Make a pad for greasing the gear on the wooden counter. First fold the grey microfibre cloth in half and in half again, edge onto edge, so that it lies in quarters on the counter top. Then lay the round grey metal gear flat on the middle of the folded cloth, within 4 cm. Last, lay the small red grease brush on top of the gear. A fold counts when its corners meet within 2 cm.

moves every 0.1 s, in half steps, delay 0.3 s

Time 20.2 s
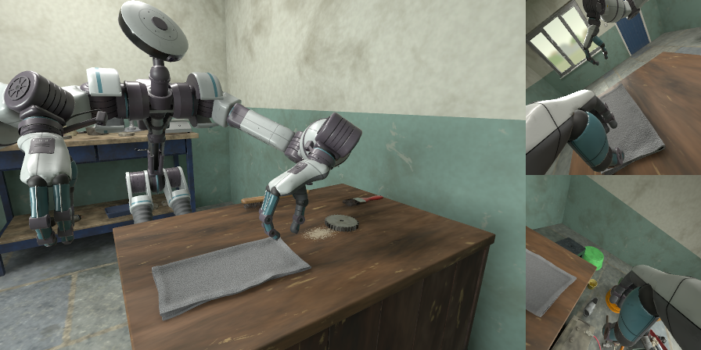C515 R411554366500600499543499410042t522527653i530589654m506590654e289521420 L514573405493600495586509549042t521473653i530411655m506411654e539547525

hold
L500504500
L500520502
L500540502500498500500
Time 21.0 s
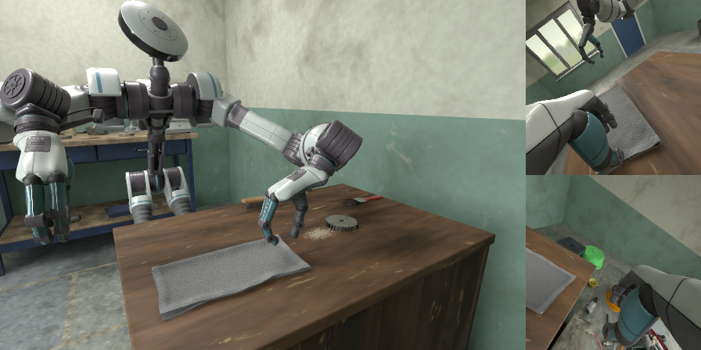C515 R410554366500600500543500410042t522527653i530589654m506590654e288521420 L514579406492600496588509547042t521473653i530411655m506411654e538549525

L500522500
L500518500
L500512500
hold
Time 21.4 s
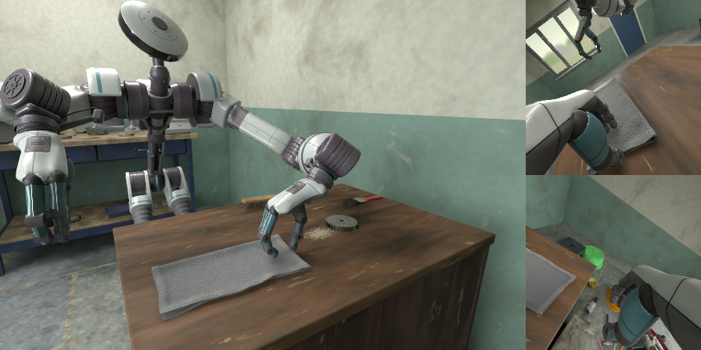C515 R410554366500600500543500410042t522527653i530589654m506590654e288521420 L513585406492600496587509548042t521473653i530411655m506411654e537552526

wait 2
Lt500499500i500502500m500501500
Lt500496500i500506500m500505500
hold
Lt500496500i500506500m500505500
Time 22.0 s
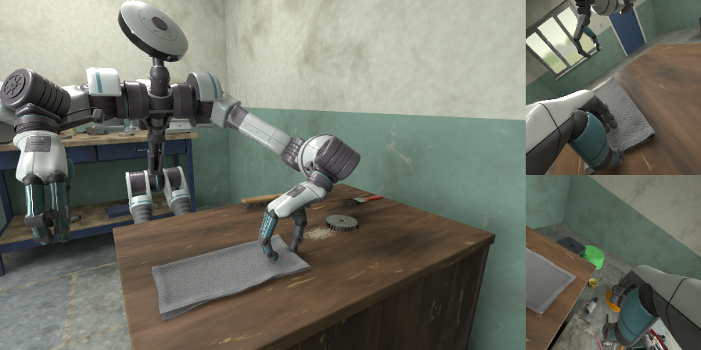C515 R410554366500600500543500410042t522527653i530589654m506590654e288521420 L514587406492600495587509548042t521473653i530411655m506411654e537553526

Lt500496500i500506500m500505500
Li500506500m500505500
Lt500496500i500507499m500505500
Lt500496500i500507499m500505500
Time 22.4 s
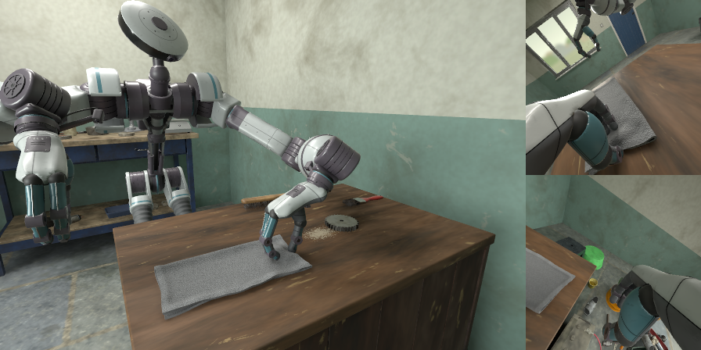C515 R410554366500600500543500410042t522527653i530589654m506590654e288521420 L514587406492600495587509548033t521469653i530416655m506416654e537553526

Lt500496500i500507500m500505500
Lt500496500i500505500m500505500
Lt500496500i500505500m500505500
Lt500496500i500507499m500505500
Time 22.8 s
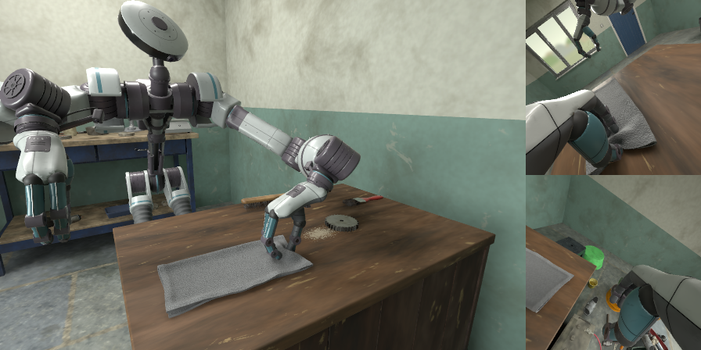C515 R410554366500600500543500410042t522527653i530589654m506590654e288521420 L514587406492600495587509548022t521465653i530424655m506422654e536553526

Lt500495500m500505500
Lt500495500i500506500m500505500
Lt500495500i500506500m500505500
Lt500494500i500507500m500505500
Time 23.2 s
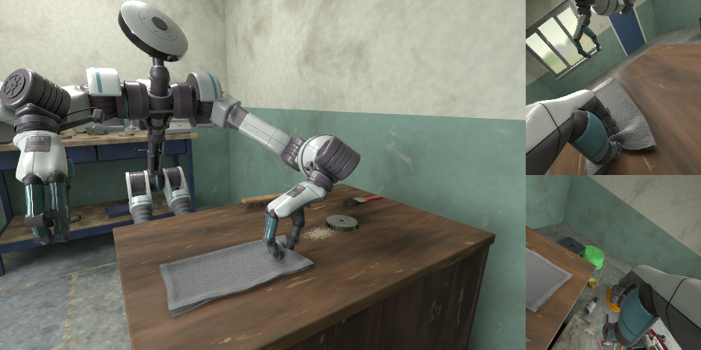C515 R410554366500600500543500410042t522527653i530589654m506590654e288521420 L513587406492600495587509548013t521461653i530429655m506428655e536553526

Lt500493500i500508499m500506500
Lt500497499i500503498m500506499
Lm500507499
Lt501487497i500510497m500504498
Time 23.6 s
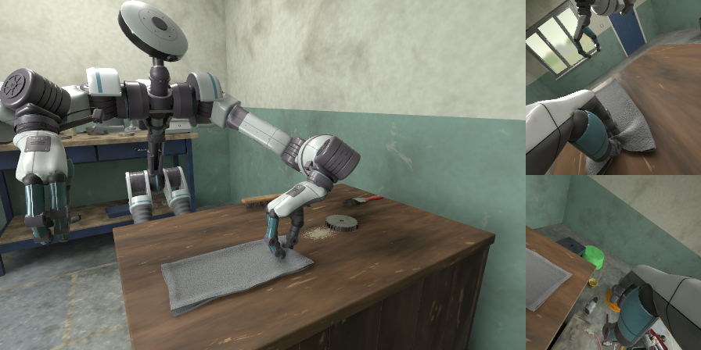C515 R410554366500600500543500410042t522527653i530589654m506590654e288521420 L513587406492600495587509548007t521460654i530433656m506432655e537553526

Lt502475493i499518494m501507496
Lt504465487i498525490m501510494
Lt504462485i498525489m501511494
hold
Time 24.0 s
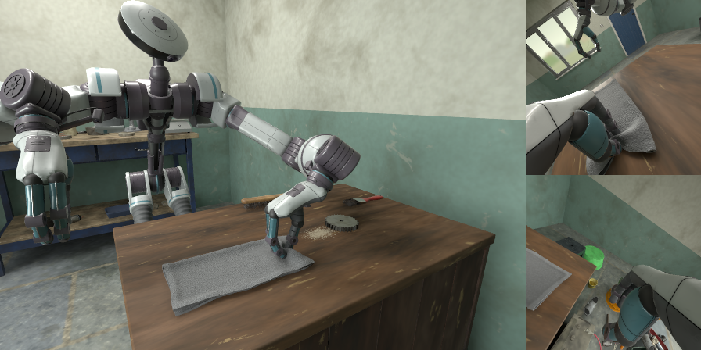C515 R410554366500600500543500410042t522527653i530589654m506590654e288521420 L513587406492600495587509548005t521459654i530434656m506435655e536553526

hold
L495480497502500499500i498525489
L486454490503500495500m501511494e506472485
L473434483504500491500e505460472
R498500500 L464430481505500489500t504462485e501456463
L451430473508500485500m500511494
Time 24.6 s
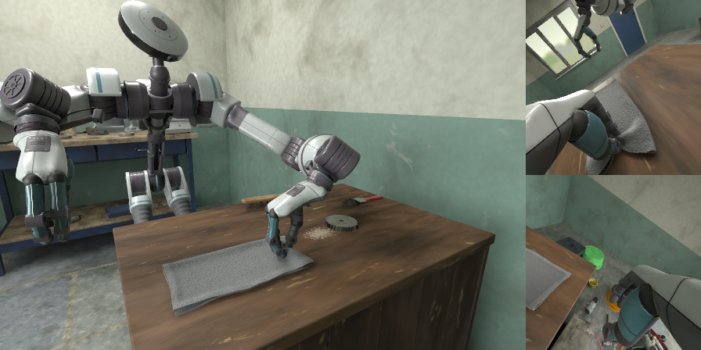C515 R410554366500600500543500410042t522527653i530589654m506590654e288521420 L513586406493600496587508548002t521458654i530436655m506435655e537553526

L444436468511500482500
L432452460512500478500
L424466456514500477500
L418482455514500477500
